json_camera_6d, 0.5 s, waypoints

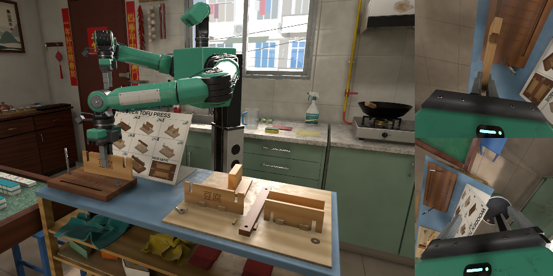R -467 -248 1267, -1 96 27, -21 -27 94, 110. L -342 83 917, -1 98 22, 40 -20 89, 10. Base. Camera 476, 0 -96 -27
{"right": {"position": [-0.467, -0.248, 1.267], "rotation": [-0.978, 0.047, -0.201, -0.206, -0.270, 0.941], "gripper": 0.110}, "left": {"position": [-0.342, 0.083, 0.917], "rotation": [-0.916, -0.097, 0.389, 0.401, -0.198, 0.894], "gripper": 0.010}, "base": [0.000, 0.000, 0.000]}

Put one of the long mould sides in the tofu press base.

{"right": {"position": [-0.467, -0.248, 1.268], "rotation": [-0.978, 0.047, -0.201, -0.206, -0.269, 0.941], "gripper": 0.110}, "left": {"position": [-0.463, 0.083, 0.981], "rotation": [-0.916, -0.092, 0.391, 0.401, -0.184, 0.897], "gripper": 0.000}, "base": [0.000, 0.000, 0.000]}
